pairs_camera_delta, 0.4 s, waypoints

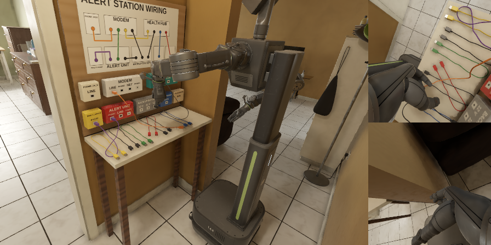R 367 -41 1431, -63 57 -52, -42 31 85, 81, tips 13 -10 103, 18 89 104, 3 89 105, -11 90 102, -24 88 86. L -162 -120 1043, -34 25 91, -31 -94 15, 17, tips 12 -19 105, 13 -60 105, 6 -37 62, -9 -34 55, -18 -32 50. Base. Camera 1386, 7 -90 -44

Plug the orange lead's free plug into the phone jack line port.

R: position x=+0 y=+0 z=+0 | L: position x=+22 y=+6 z=+22 rotation rx=-1.0 ry=-16.9 rz=-31.4 grip=-1 thumb thumb_x=+0 thumb_y=+0 thumb_z=+0 index index_x=+0 index_y=+0 index_z=+0 middle middle_x=+0 middle_y=+0 middle_z=+0 little little_x=+0 little_y=+0 little_z=+0 | base forward=+0 left=+0 turn_left=+0.0
